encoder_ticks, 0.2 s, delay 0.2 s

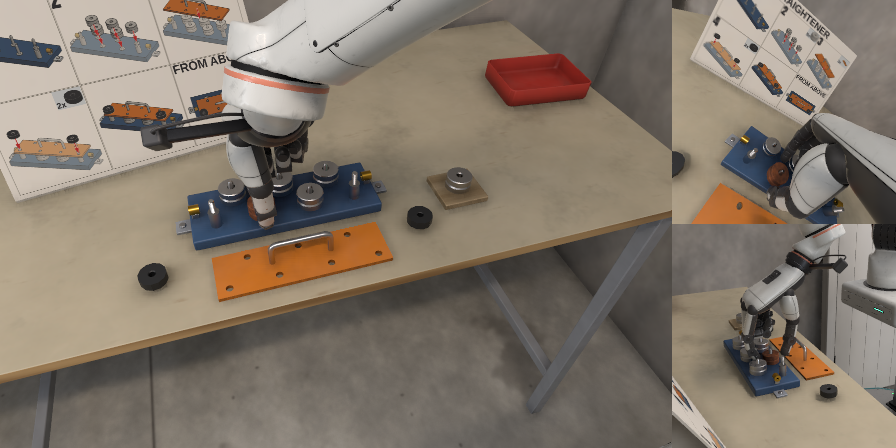R joints -31 24 107 -59 32 69, 639 276 48, 0 0 -100, 100 -8 0, 29, tips 21 32 177, 22 101 178, 9 62 106, -14 57 94, -30 56 84. Torso joints 465. Camera 139 359 507, 65 -25 -72, -36 -93 0
1695,2316,3260,1382,2410,2830,29,21,32,177,22,101,178,9,62,106,-14,57,94,-30,56,84,465

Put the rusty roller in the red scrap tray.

1695,2317,3262,1377,2408,2836,18,21,42,176,21,95,178,9,62,106,-14,57,94,-30,56,84,465
